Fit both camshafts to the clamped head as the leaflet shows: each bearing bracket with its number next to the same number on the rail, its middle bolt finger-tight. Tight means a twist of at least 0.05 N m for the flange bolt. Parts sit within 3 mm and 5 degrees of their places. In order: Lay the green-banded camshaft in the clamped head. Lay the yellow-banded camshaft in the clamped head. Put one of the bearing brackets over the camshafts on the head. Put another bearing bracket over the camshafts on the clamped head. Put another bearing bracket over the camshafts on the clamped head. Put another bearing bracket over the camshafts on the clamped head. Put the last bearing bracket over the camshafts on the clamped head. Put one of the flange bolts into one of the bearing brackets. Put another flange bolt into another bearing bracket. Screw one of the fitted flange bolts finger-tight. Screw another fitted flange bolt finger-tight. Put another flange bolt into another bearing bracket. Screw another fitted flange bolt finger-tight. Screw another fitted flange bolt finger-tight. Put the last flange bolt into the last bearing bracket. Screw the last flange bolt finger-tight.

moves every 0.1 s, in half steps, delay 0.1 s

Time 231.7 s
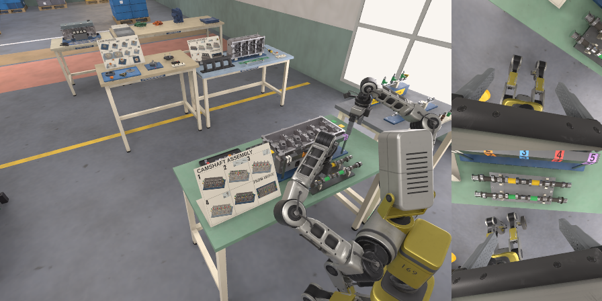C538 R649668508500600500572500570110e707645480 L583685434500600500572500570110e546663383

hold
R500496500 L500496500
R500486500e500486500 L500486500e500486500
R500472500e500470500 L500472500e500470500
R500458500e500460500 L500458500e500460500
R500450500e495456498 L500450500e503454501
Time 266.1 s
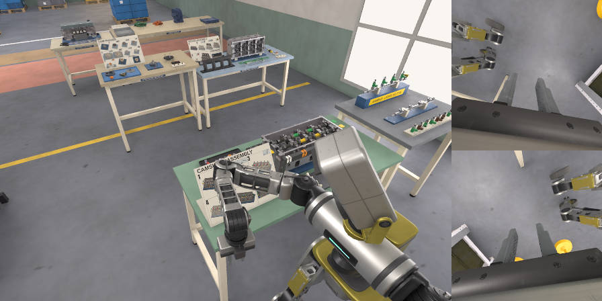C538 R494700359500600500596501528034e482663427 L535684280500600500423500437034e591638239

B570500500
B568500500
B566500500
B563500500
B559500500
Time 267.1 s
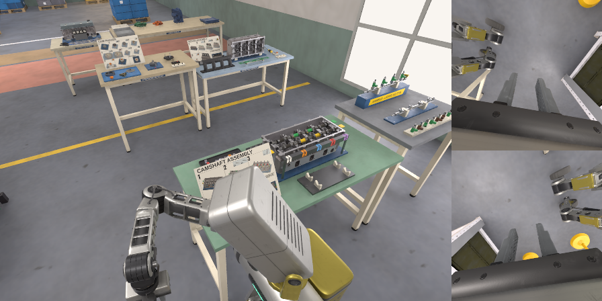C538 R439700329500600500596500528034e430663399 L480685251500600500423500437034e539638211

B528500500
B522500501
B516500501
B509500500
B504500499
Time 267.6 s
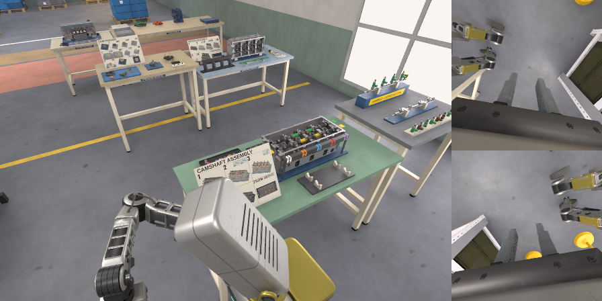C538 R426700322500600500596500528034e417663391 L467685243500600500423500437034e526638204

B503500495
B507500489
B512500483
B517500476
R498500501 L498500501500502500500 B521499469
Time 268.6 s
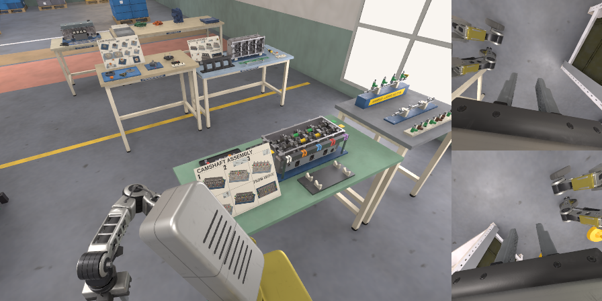C538 R411700333499600500599501510034e415663403 L437684248500600500412500452034e489638199

B542497437
L498500501 B545497432
L499500503 B548497428
B550497425
B551496422
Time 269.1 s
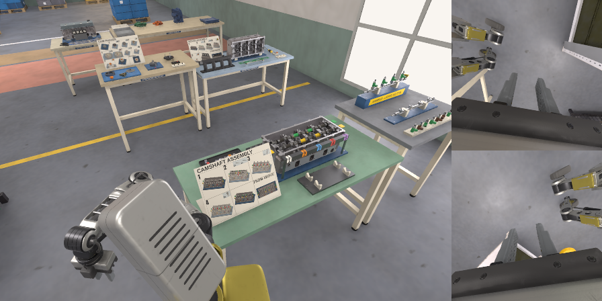C538 R392700355499600500598501482034e416663423 L395684267500600500402500478034e425638206

B553496420
B554496418
B555496417
B556495416
R503500501 B556495415
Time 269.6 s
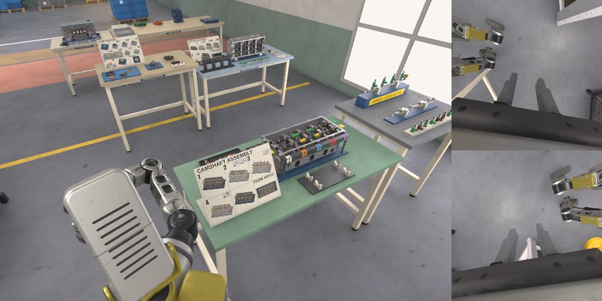C538 R380700384499600500588501453034e423663442 L355685299500600500400500509034e365638233

B556496415
B555496417
R500500500 B554496418
B553496420
B551497423
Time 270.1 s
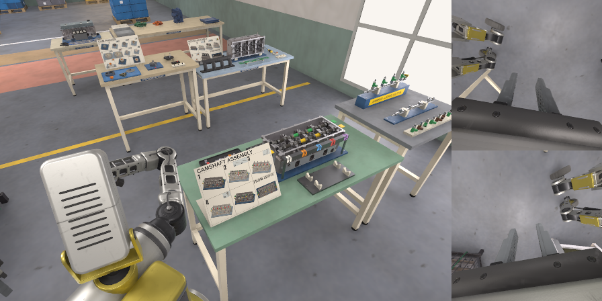C538 R377700414499600500571501430034e433663456 L329685339500600500407500537034e324638268

B549497426
B547497429
B545497433
B542497437
B538498442
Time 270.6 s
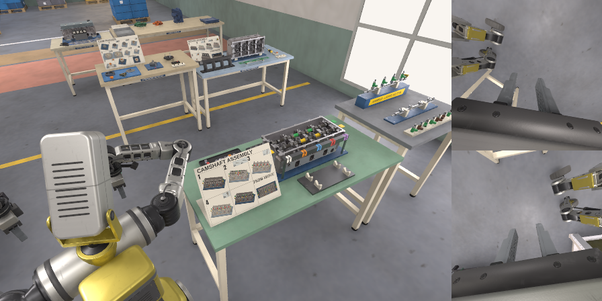C538 R383700445499600500547501412034e450663468 L315685388500600500422500563034e287638326

B535498447
R499500498 B531499452
B528499458
L499500498 B524499465
B519500471
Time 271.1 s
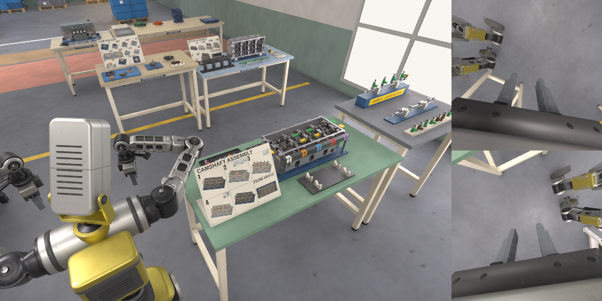C538 R390700461499600500531501405034e459663472 L314685417500600500434500575034e276638355

B515500477
B511500483
R498500501 L499500498 B506500490
B503500497
R499498498500498500500 B505500500
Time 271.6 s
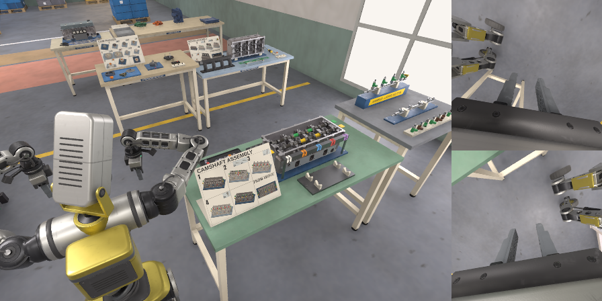C538 R394700468500600500523500403034e464663474 L314685430500600500440500580034e272638371

B511500501
B519500500
B527500500
B534500500
B540500500
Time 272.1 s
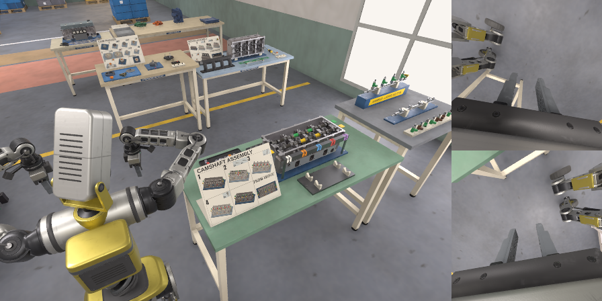C538 R390700476499600500524501403034e459663484 L310684438500600500440500580034e267638381

R500502500 B546500500
B552500500
B556500500
B560500500
B564500500
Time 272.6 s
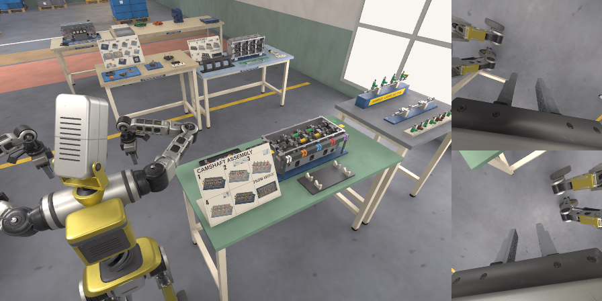C538 R379700498499600500524501403034e449663504 L299684459500600500440500580034e258638401

L500500500 B567500500
B570500500
B571500500
B572500500
B571500500
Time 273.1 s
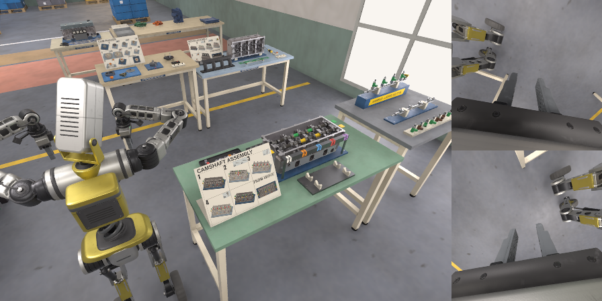C538 R363700531500600500524500403034e433663537 L283684492500600500440500580034e241638434

B571500500
B569500500
B567500500
B564500500
B561500500
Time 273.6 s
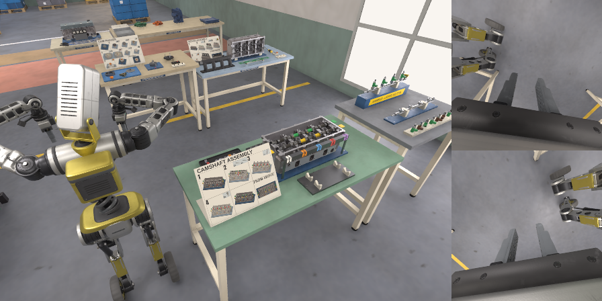C538 R344700568500600500524500403034e413663577 L264685530500600500440500580034e221638475

B556500500
B551500500
B545500500
B539500500
B533500500
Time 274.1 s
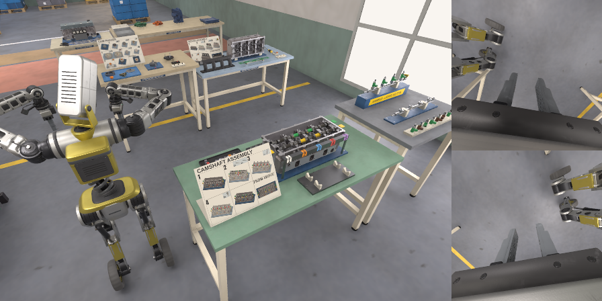C538 R332700594500600500524500403034e401663601 L252685555500600500440500580034e209638499

B526500500
B519500500
B512500500
hold
B503500497
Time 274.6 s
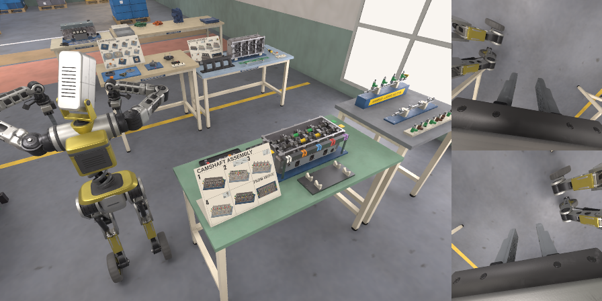C538 R327700604500600500524500403034e397663610 L247685565500600500440500580034e205638507

B506500491
B511500484
B516500477
L501500502 B521499470
B525499464
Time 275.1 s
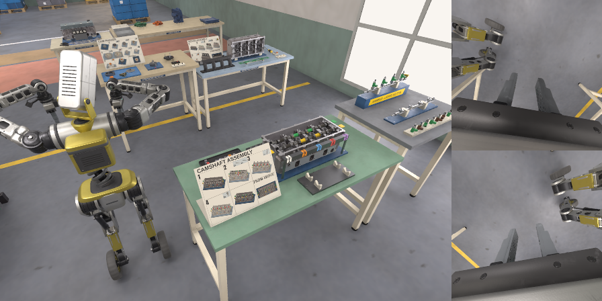C538 R329700607500600500520501402034e399663610 L248684572500600500444500583034e204638516

B529499458
R501500502 B532499452
B536498447
R503500501 B539498442
B543497437
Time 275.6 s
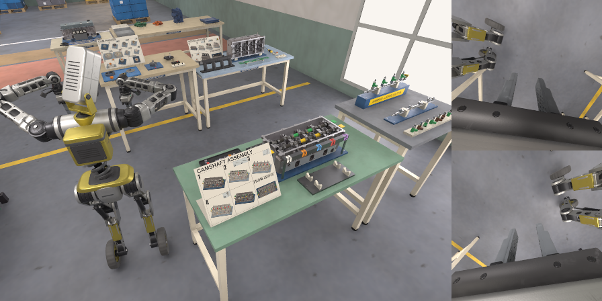C538 R341700620500600501503501400034e410663612 L255684600500600500458500591034e202638552

L501500502 B545497432
R500500500500502500500 B548497428
B550497425
B552496423
B554496420
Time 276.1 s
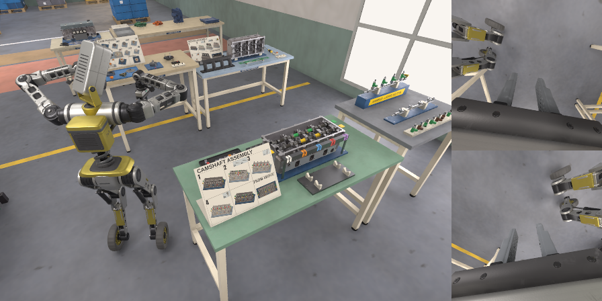C538 R365700638500600501474501404034e431663610 L277684643500600500486500599034e214638619

B555496418
R502502499 B556496417
L502500499 B557496416
B557495415
B556495416
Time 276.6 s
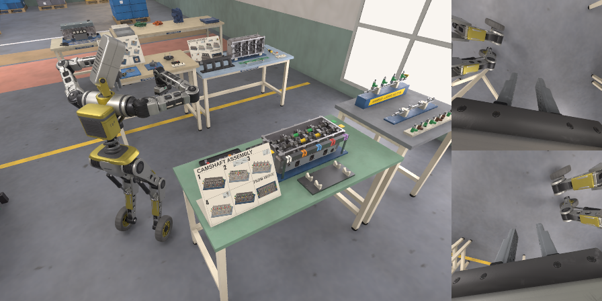C538 R396700649500600501445501416034e450663601 L314684681500600500517500598034e247638678

B556496417
B555496418
B554496420
B552496423
B550497426
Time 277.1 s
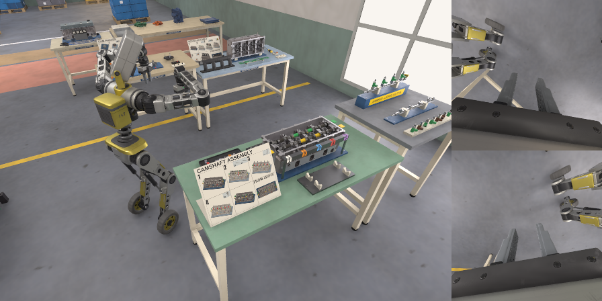C538 R429700650500600501422501437034e465663587 L360684706500600500547500588034e295638722

B547497429
B545497433
B542497437
B539498442
L498500501 B535499447
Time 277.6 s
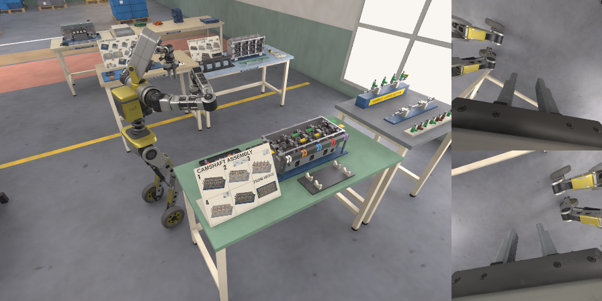C538 R455700642500600501409500459034e474663573 L403684714500600500568500574034e342638746

R498498501 B531499453
B528499459
R500500500 B524499465
B520499471
L497500499 B515500478
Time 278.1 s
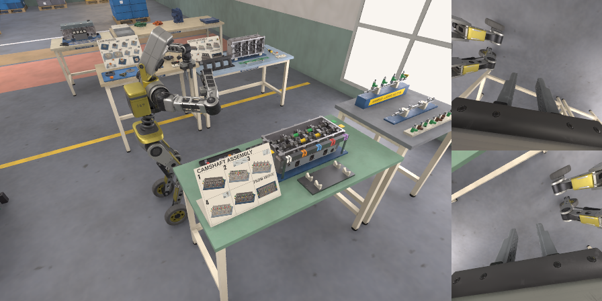C538 R469700635500600501403500475034e477663564 L430685714500600500579500562034e373638755

B510500484
R499498503500498500500 L496500502 B506500491
hold
hold
hold
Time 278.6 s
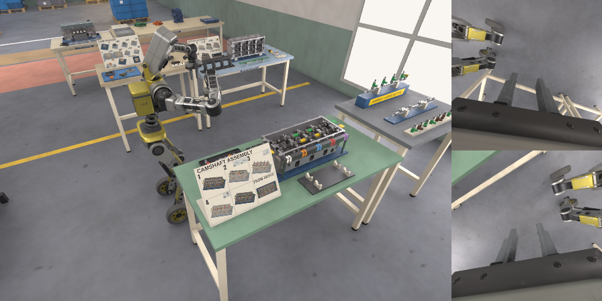C538 R473700633500600501403500478034e478663563 L436685713500600500581500558034e379638756

hold
hold
B501500500
B505500500
B512500500
B521500500
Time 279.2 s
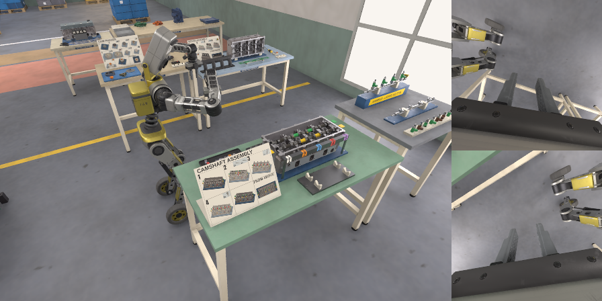C538 R474700633501600501403501478034e480663564 L437684714500600500581500559034e381638757

B528500500
B534500499
B541500499
B547500499
B552500500
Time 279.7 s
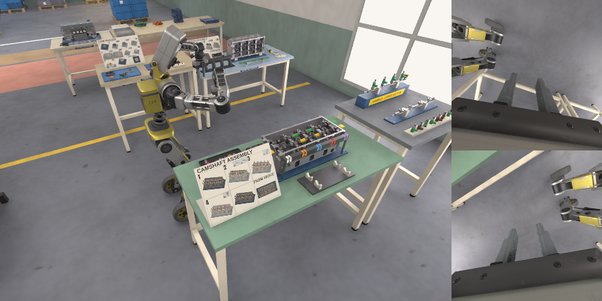C538 R490700641501600501403501478034e498663572 L453684721500600500581500558034e399638766

B557500500
B561500499
B564500499
B567500499
B570500499
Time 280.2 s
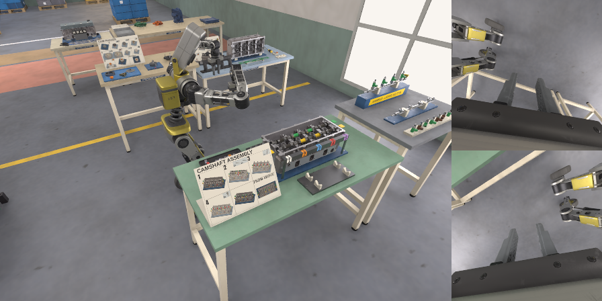C538 R520700654500600501402500478034e528663586 L483685735500600500581500558034e430638780

B571500499
B572500499
B571500499
B570500500
B568500500
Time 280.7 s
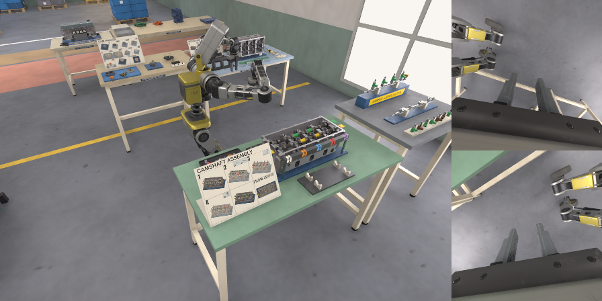C538 R555700670500600501402500478034e563663602 L519685751500600500582500558034e465638796

B566500499
B563500499
B559500499
B554500499
B549500499
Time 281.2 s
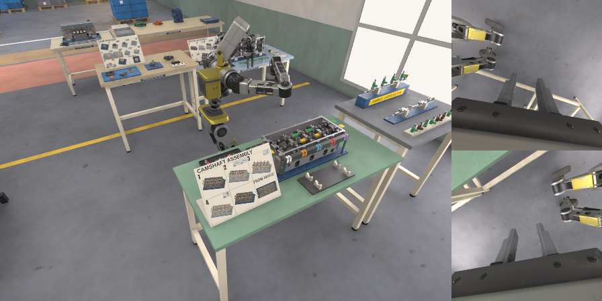C538 R587700685500600501402500479034e593663616 L551685766500600500582500558034e496638810

B544500500
B537500500
B530500500
B524500500
B517500500
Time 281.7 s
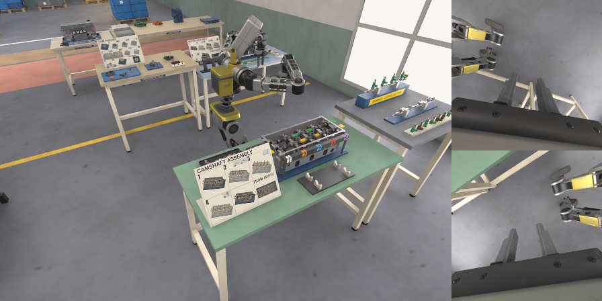C538 R606700693500600501402500479034e611663624 L570685774500600500582500558034e514638818

B509500500
B503500497
B503500490
B506500479
B511499466
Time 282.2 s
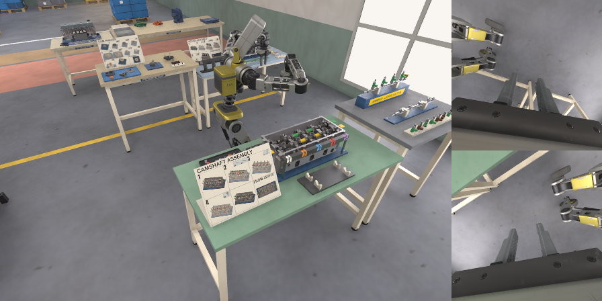C538 R609700693500600501402501481034e611663622 L574684774500600500583500556034e520638819

B515499455
R501500497 L503500497 B518499446
B520499438
B522499431
B523499426
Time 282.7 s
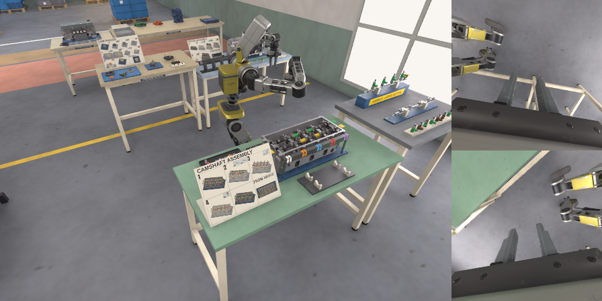C538 R614700678501600500400501498034e605663609 L594685765500600500591500541034e547638818

B524498424
R499500498 B524498423
B524498424
B523498427
B521499432
